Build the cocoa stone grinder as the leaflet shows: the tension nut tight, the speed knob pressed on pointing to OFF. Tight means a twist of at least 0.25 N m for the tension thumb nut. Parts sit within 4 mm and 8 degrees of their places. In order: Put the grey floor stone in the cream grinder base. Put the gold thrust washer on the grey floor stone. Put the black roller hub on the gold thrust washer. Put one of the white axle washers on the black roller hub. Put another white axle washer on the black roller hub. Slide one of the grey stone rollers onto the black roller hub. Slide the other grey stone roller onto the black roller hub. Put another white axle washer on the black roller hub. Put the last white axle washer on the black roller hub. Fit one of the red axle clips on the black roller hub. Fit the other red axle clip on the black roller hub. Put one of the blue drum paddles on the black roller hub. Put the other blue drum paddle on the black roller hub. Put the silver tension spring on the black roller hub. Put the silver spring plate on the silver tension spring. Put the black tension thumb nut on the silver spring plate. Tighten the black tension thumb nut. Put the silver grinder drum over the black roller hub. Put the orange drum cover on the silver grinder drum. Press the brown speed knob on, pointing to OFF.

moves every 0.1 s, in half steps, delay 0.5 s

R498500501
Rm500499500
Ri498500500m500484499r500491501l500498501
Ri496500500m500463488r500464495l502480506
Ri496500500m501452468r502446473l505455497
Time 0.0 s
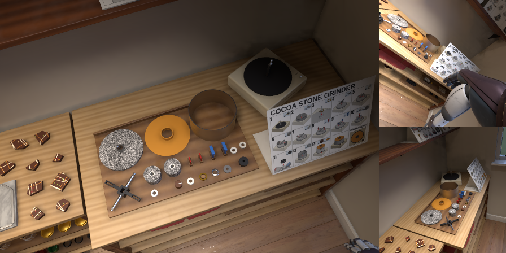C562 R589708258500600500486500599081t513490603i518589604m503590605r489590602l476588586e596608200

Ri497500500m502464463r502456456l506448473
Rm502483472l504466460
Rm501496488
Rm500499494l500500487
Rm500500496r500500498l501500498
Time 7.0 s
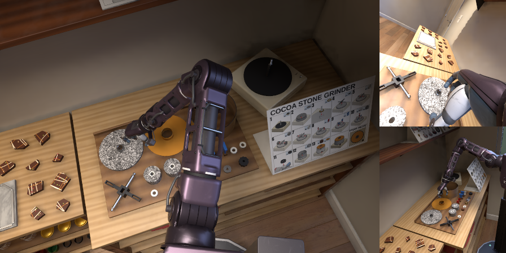C562 R434741362495599485402499522035t513506596i513570594m505537563r491533556l482533550e502644356

R442574533482518509500t500498497i500503498e421588482
R455560526486516507500t500500498
R473534515492510504500
R494516506
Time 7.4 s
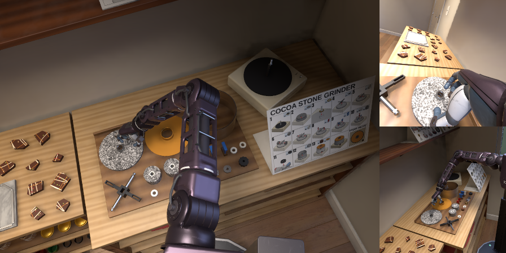C562 R421757368487594469406499534026t513512593i513566593m505537561r491534555l482533549e495668359

R502502502
hold
hold
R490524495
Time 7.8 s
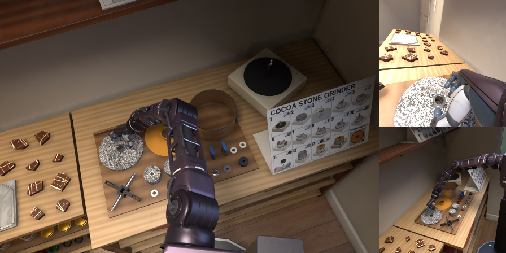C562 R410770374480589459410499543030t513510591i513569592m505537562r492534556l482533550e479685356

R480546495
R482550495
R494536498
R500518498
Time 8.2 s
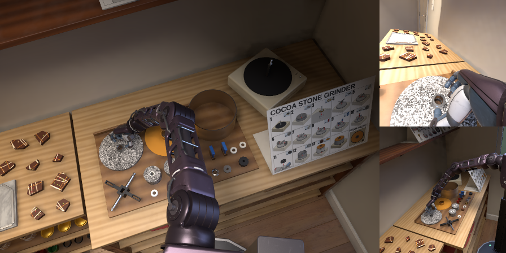C562 R409772374479588458411500545030t513510591i513569591m505537562r492534556l482533550e477688355

R504508498502502500500
hold
Rm500500502
R500504494
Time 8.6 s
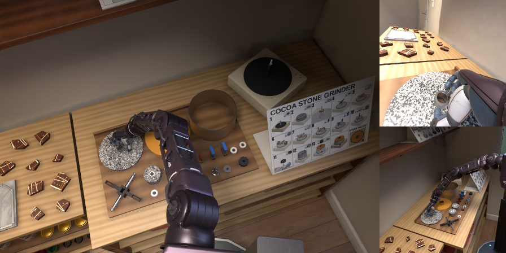C562 R406780374479588458411500545030t513510591i513569591m505537562r492534556l482533550e472696351

Rm500500503
hold
Rt500504499i500495500m500500502
hold
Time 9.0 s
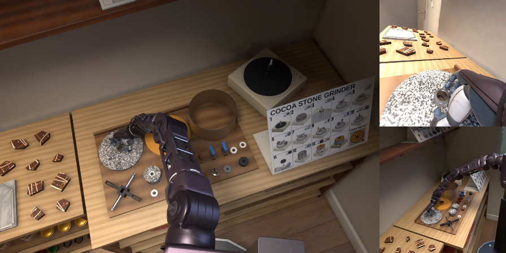C562 R406781375478588459411499546030t513510591i513569591m505537560r492534556l482533550e471698349

Rt501506500i500495500
Ri501495500
Ri501495500
Rt500502500i500495500
Ri500495500
Rt500498500i501495500
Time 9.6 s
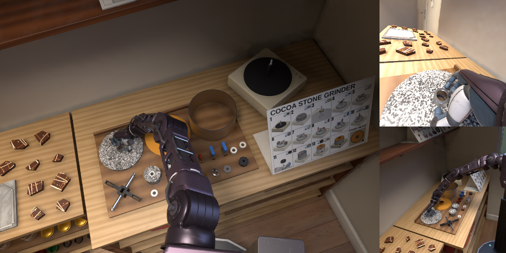C562 R406782375478588459411499546026t513512590i513565591m505537561r492534556l482533550e471698349

Rt500499500i500499500
Rt501508498i501494497m500500501r500500498l500500499
Rt501516495i502487493m500500499l500500498
Rt502521492i504482490m500500498r500500497
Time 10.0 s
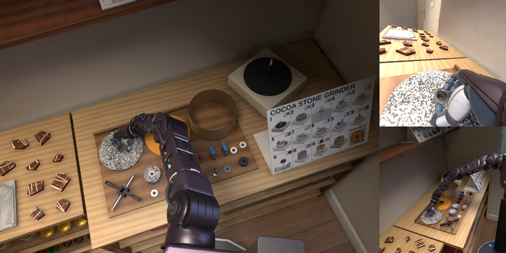C562 R406782375478588459411499546020t514516591i514560591m505537560r492534556l482533550e471698349

Rm500500498l501500498
Rt502521492i504481490m500500497r500500498l501501498
Rr500500498
Rm500500497r500500498l500500498
R498492494r500500498l500500498
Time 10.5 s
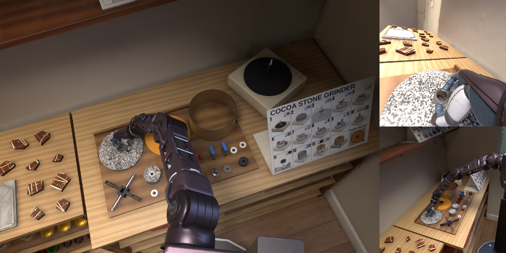C562 R406782375478588459411499546017t514518590i514557591m505537560r492534554l482533549e471698349

R500474494
R500456494i504480489m500500498r500500498l500500498
R504442498
R504444498
R504464500t504520490m500501499r500501498l500501499
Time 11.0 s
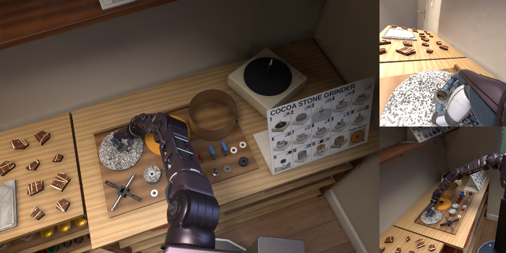C562 R406782375478588459411499546016t514519591i514557591m505537557r492534552l482534547e471698349

hold
R502494498
hold
R506490498
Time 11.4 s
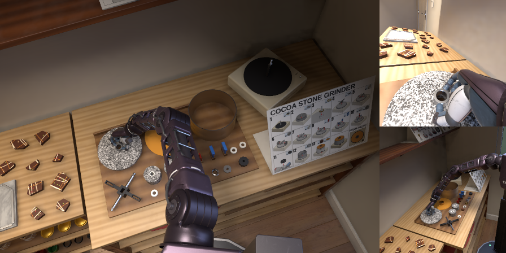C562 R406776374478589459411500546016t512519592i515557592m506537554r492533549l482534544e474691353

R530472508500510502500i503480487r500501500
R555454521500520502500
R580436532500528502500
R592426535500532502500
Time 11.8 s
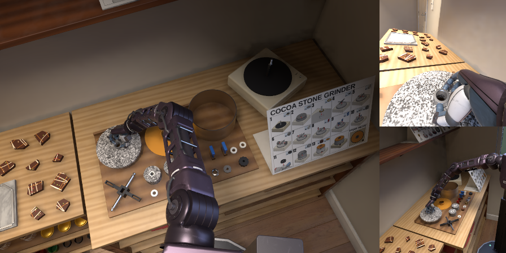C562 R406772374478588459411500546016t512519591i515557593m505538553r492534548l482535543e476688354

R594422535500534502500t504519490r500501499
R593422531498534502500
R591424531498536502500
R593426531498536502500
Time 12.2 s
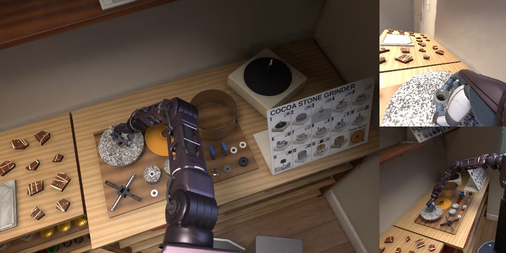C562 R409770375476588460413499550016t512519592i515557593m505538553r492535548l482535543e482683357

R595430529498536502500e555430483
R597432527500536502500
R599434527500536502500
R601438531498538502500
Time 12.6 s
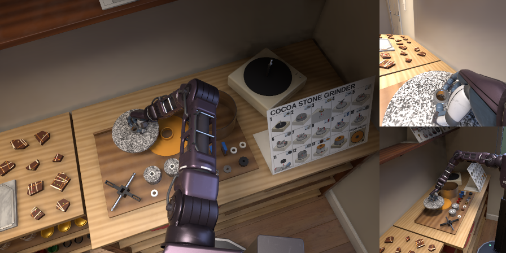C562 R427756384466588466426498568016t513519592i515557593m505538553r492536547l482535543e496666359

R600444533498540500500
R598450533498540500500
R598458533500540502500
R598466535500540502500t504520490
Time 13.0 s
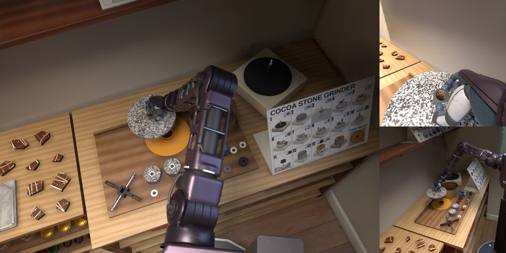C562 R448741393457587476449498586016t513519592i515557593m505538553r492536547l482535543e507650356

R600476535500540502500
R604484537498542500500
R602488537498542500500
R602488537500542502500
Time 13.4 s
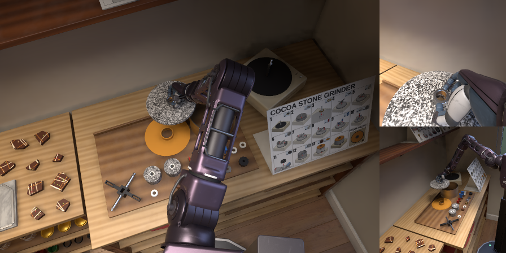C562 R468730401451586488474499597016t513519592i515557593m505538553r492536547l482535543e515638350

R602488537500540502500
R602490537500540500500
R600494539500542500500
R594498537500542500500
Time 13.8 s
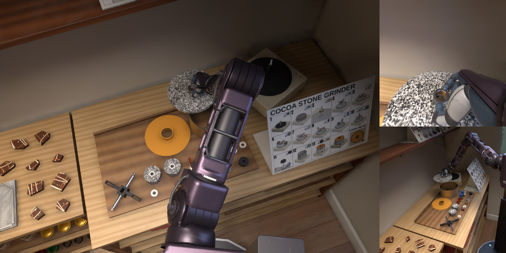C562 R486726408448586500499500600016t513519592i515557593m505538553r492536547l482535543e519635347

R582496532500536500500
R565492525500528500500
R535490512500516500500
R512492501500506498500
